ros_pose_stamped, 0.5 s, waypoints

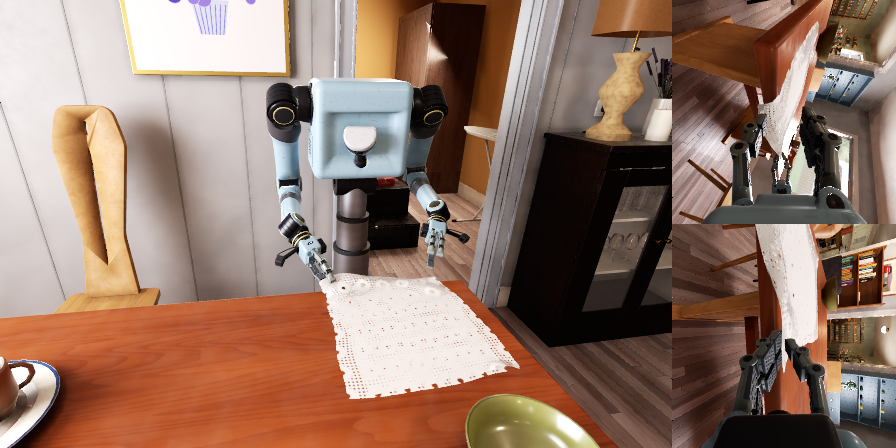R 376 -140 16, 83 40 -38, 42 0 91, 3. L 331 170 36, 85 -42 -31, 35 0 94, 45. Camera 1190 -276 527, -91 16 -38, 17 99 2
right_pose: {position: {x: 0.3757, y: -0.1396, z: 0.0161}, orientation: {x: 0.503, y: 0.662, z: 0.496, w: 0.252}}
right_gripper: {position: 0.0030}
left_pose: {position: {x: 0.3314, y: 0.1704, z: 0.0358}, orientation: {x: 0.655, y: 0.478, z: 0.268, w: 0.520}}
left_gripper: {position: 0.0447}

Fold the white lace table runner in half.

right_pose: {position: {x: 0.3757, y: -0.1396, z: 0.0159}, orientation: {x: 0.505, y: 0.661, z: 0.495, w: 0.252}}
right_gripper: {position: 0.0022}
left_pose: {position: {x: 0.3348, y: 0.1611, z: 0.0267}, orientation: {x: 0.655, y: 0.476, z: 0.266, w: 0.522}}
left_gripper: {position: 0.0468}
